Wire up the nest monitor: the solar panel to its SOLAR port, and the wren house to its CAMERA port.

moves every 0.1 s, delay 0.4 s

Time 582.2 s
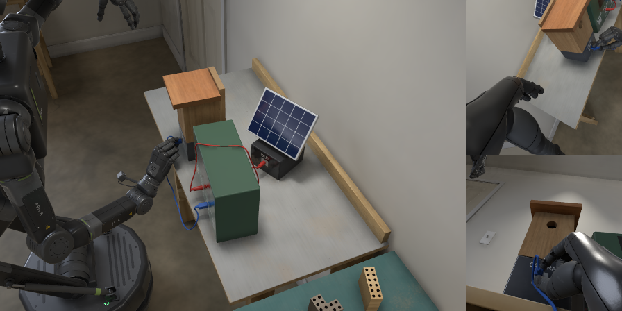C545 R449753513558500581511401493000t516536624i517557626m506545563r490541557l478541551e373758420 L402683583492599506404491525096t515512623i521394624m504394625r487393622l472396602e335678627

hold
hold
R505500502
hold
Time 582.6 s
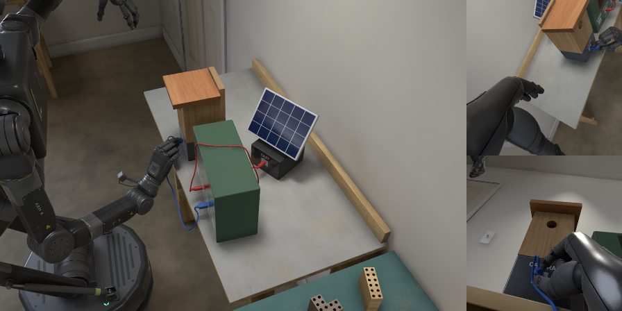C545 R450754513558500581510401493000t516536624i517557626m506545562r490542556l478542551e373758420 L401682583492599506404491525096t515512623i521394624m504394625r487393622l472396602e335679627

R505501502
R506501501
R506501501
R506501501
R506501502
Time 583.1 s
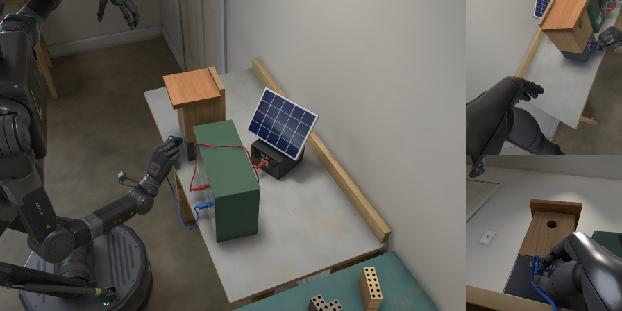C545 R450754513558500581510401493000t516536624i517558626m506545562r490542556l478542551e373758420 L401683583492599506404491525096t515512623i521394624m504394625r487393622l472396602e335679627

R506501502
hold
hold
hold
